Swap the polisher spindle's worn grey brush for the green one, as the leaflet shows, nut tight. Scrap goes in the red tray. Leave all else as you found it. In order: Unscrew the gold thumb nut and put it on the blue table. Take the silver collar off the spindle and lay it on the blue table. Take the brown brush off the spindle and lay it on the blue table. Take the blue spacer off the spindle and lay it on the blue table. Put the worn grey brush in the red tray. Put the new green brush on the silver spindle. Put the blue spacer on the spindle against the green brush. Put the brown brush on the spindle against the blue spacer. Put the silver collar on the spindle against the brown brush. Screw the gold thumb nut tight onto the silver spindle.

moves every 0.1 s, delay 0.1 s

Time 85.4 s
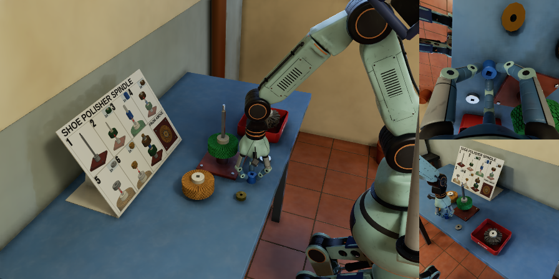C534 R533694484500600500417500556027t500479647i519511647m481511647e593568477

Rt500502499i497498499m503498499
Rt500506497i492495496m508495496
Rt500510496i487492493m513493493
Rt500511495i486492492m514492492
Rm513493493
R500495500
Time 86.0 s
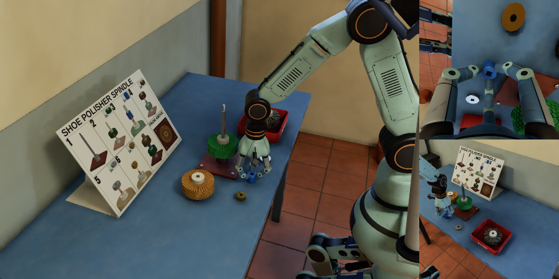C534 R533694484500600500417500556024t500480646i518510646m482510646e593568477

R500486500
R500474501
R499463502
R498455504
R497451505
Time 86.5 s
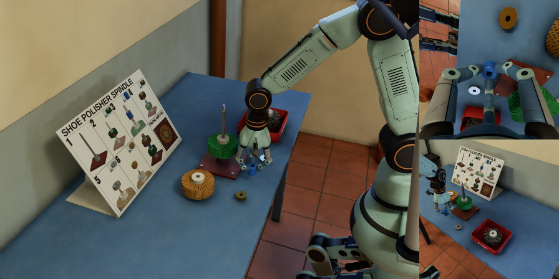C534 R532680484499600500417500556024t500480646i518510646m482510646e602564475

R494450507500499499500
R490450510
R486452512
R483452515500500500500
R481453518
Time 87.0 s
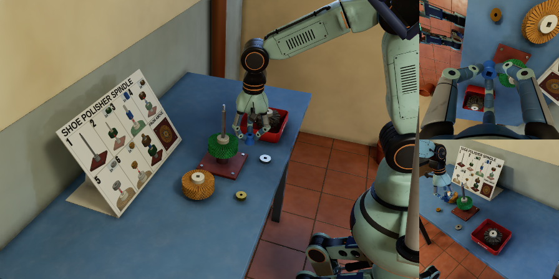C534 R528653489500600500417500555024t500480646i518510646m482510646e608562475

R480457520
R478460522
R474464524
R473473525500499500500
R477489522
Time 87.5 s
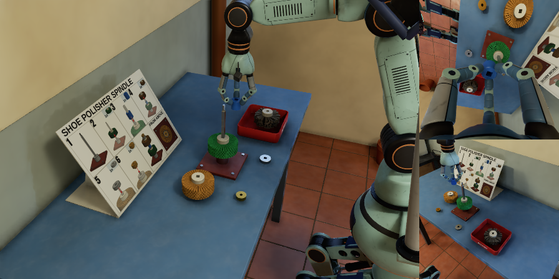C534 R516631501500600499416500555024t500480646i518510646m482510646e598566478

R483502516
R492513508
R498514503
R500507501
hold
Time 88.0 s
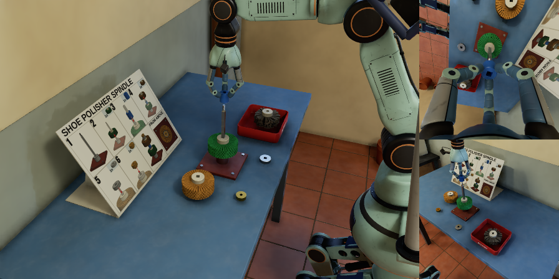C534 R510633507500600499416500554024t500480646i518510646m482510646e593568481

hold
R499503499
R499506498
R499509499
R500511500
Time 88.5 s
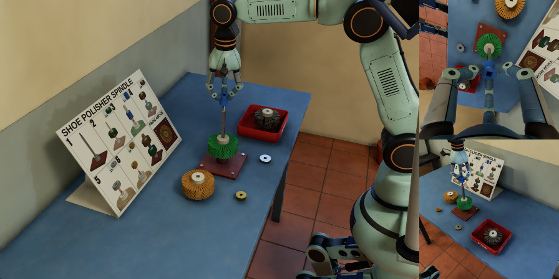C534 R510636506500600500416500554024t500480646i518510646m482510646e593568480

R500511500
R500511500
R500512500
R500512500
R500513500
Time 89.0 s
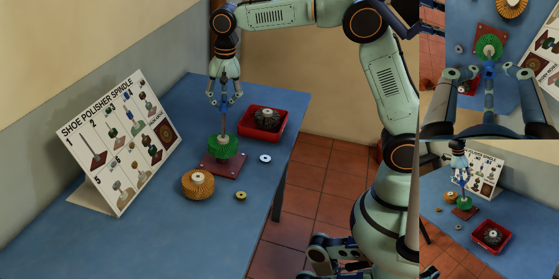C534 R510642506500600499416500554024t500480646i518510646m482510646e592569481

R500514500
R500521500
R499527500
R499530500
R499530501
